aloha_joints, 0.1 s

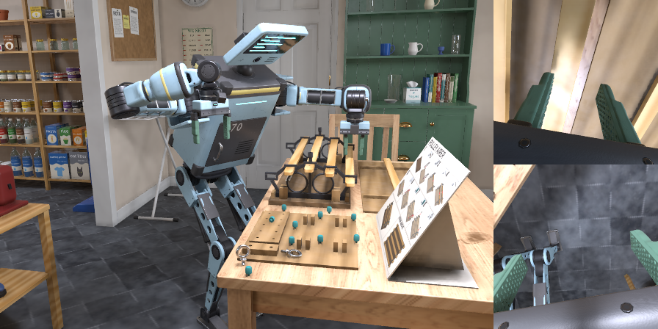R joints 137 76 -85 120 -76 106 -134, 401 -380 1007, 0 0 -100, 0 -100 0, 110. L joints 115 47 -82 104 87 -95 3, 516 232 884, 0 -1 -100, 81 59 0, 46. Torso joints 356. Base. Camera 1524 -1217 1250, -73 64 -23, 66 75 -2
[2.008, 0.813, -1.426, 1.811, 1.523, -1.651, 0.046, 0.42, 2.398, 1.331, -1.480, 2.086, -1.320, 1.858, -2.347, 1.00, 0.356, 0.000, 0.000, 0.000]

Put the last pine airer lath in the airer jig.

[2.045, 0.817, -1.444, 1.688, 1.539, -1.651, -0.076, 0.38, 2.399, 1.330, -1.479, 2.085, -1.319, 1.860, -2.347, 1.00, 0.355, 0.000, 0.000, 0.000]
